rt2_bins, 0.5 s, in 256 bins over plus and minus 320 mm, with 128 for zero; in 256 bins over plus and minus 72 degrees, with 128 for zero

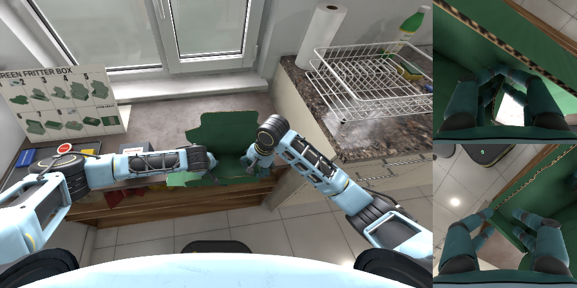R 405 -140 821, 1 3 -100, 56 82 4, 29, tips 19 -26 130, 19 19 128, -19 21 129, -19 -27 130. L 444 36 758, 38 -10 -92, -50 82 -29, 0, tips 17 -2 127, 19 -11 130, -19 -10 132, -19 2 127. Base. Head 0 56. Camera 119 0 1399, 56 0 -83, 0 -100 0

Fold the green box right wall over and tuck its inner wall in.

0 140 127 132 151 111 179 195 128 130 128 128 127 128 128 127 128 128 131 128 128 128 128 128 128 128 255 128 128 128 128 128 128 128 128 128 128 128 128 128 128 128 128 128
